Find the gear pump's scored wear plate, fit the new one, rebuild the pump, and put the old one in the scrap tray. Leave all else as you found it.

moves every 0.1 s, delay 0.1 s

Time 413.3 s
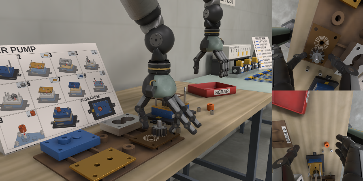C513 R579535508500600499575500433103t500439645i523559647m500559647r477559647e637427539 L517558414500600499409500541058t500539645i523400631m500463646r477397629e481444363

hold
L501500499
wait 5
L501499500
hold
hold
hold
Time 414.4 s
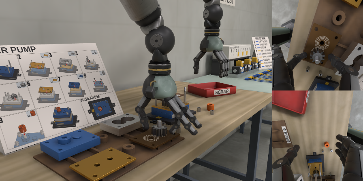C513 R579535508500600499575500433103t500439645i523559647m500559647r477559647e637427539 L517559414500600500409500541058t500539645i523400631m500463646r477397629e481444363

Lt500497500i500497498m500503500
Lt500495500m500505500
hold
Lt500495500m500505500
Lt500495500m500505500
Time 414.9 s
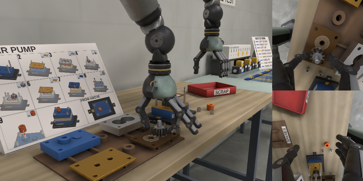C513 R579535508500600499575500433103t500439645i523559647m500559647r477559647e637427539 L517559414500600500409500541049t500534645i523398629m500467646r477397629e481444363

Lt500495500m500505500
Lt500495500m500505500
Lt500495500m500505500
Lt500495500m500505500
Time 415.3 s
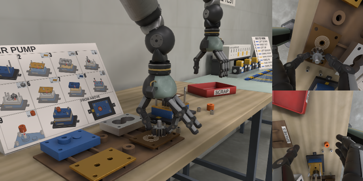C513 R579535508500600499575500433103t500439645i523559647m500559647r477559647e637427539 L517559414500600500409500541039t500529645i523397629m500473647r477397629e481444363

Lt500495500m500499500
Lt500496499m500507498
Lt500487496i500505504m500520493r500503503
Lt500480493i500506505m500532487r500506505
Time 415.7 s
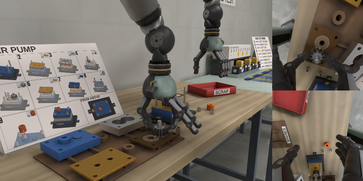C513 R579535508500600499575500433103t500439645i523559647m500559647r477559647e637427539 L517559414500600500409501541033t500526645i523398630m500476646r477398630e481444363

Lt500481493i500506505r500507506
Lt500488496i500506505m500519494r500506505
Li500506505r500506505
Li500507505r500507505
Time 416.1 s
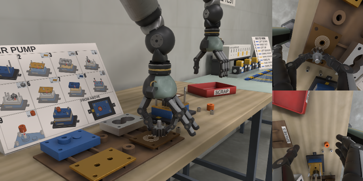C513 R579535508500600499575500433103t500439645i523559647m500559647r477559647e637427539 L517559414500600500409500541031t500525644i523406636m500477646r477405636e481444363

Li500507504
Li500506504
L501495499i500507504r500504502
L501488499
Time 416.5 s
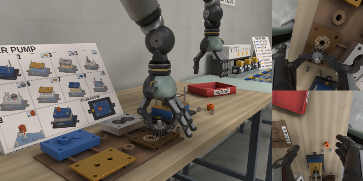C513 R579535508500600499575500433103t500439645i523559647m500559647r477559647e637427539 L517558414500600499409501541031t500525644i523414641m500477646r477411640e481444363

L501479499r500504502
L500470499500500501500i500503501r500505503e496481498
L500464499t500485495i500503501m500524491r500505503e496478498
L501463500t500482493i500503501m500528488e497479498
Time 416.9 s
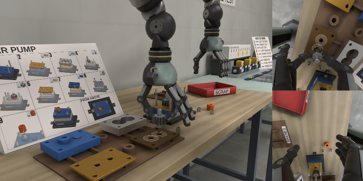C513 R579535508500600499575500433103t500439645i523559647m500559647r477559647e637427539 L517546414500600500409500541030t500525644i523419644m500477646r477417643e480437361

L503462505t500479491i500503501m500532485e497478503
L505459512t500476489m500536482e497475511
L508463521t500474488m500539479
L511473531t500473487m500541477
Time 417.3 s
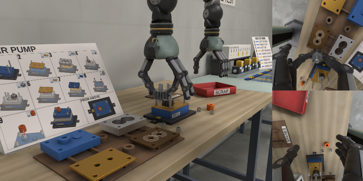C513 R579534508500600499575500433103t500439645i523559647m500559647r477559647e636427539 L519530419500600500409500541029t500523644i523422645m500477646r477419644e479427366

L514483539t500473488
L515491543t500474488
Re499500500 L516497546e511492552
L517500546e514488552
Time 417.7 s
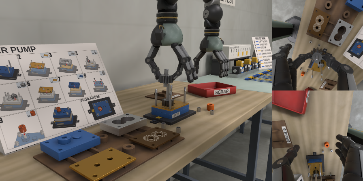C513 R579535508500600499575500433103t500439645i523559647m500559647r477559647e636427539 L525525437500600499409500541028t500523643i523422645m500477646r477419644e482424387

L517499548e517491550
L515496548
L514495547
L512498539
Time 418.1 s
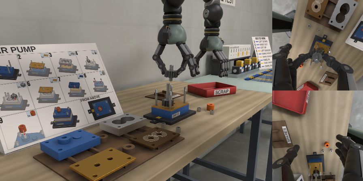C513 R580535508500600499575500433103t500439645i523559647m500559647r477559647e636427539 L532525459500600499409500541028t500523643i523422645m500477646r477419644e491422407

L510498533
L509499526
L506502517
L504508510
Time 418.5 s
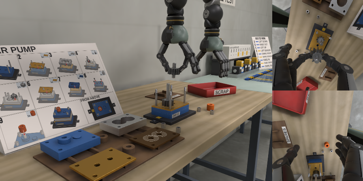C513 R580535508500600499575500433103t500439645i523559647m500559647r477559647e636427539 L536525472500600499409500541028t500523643i523422645m500477646r477419644e497424417

L501515504
L500523500
L500526498
L500524498
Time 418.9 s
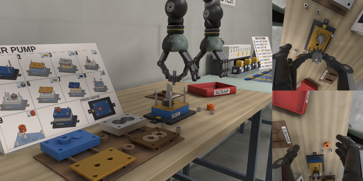C513 R579535508500600499575500433103t500439645i523559647m500559647r477559647e636427539 L536535473500600499409500541028t500523643i523422645m500477646r477419644e499430419

L501520499
L501515499
L501510499
L500506498
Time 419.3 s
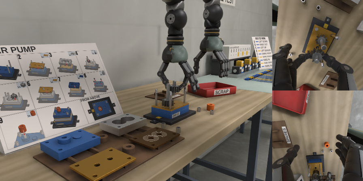C513 R580535508500600499575500433103t500439645i523559647m500559647r477559647e636427539 L536543473500600499409500541028t500523643i523422645m500477646r477419644e500435420

L500504498
L500502499
L500501499
hold
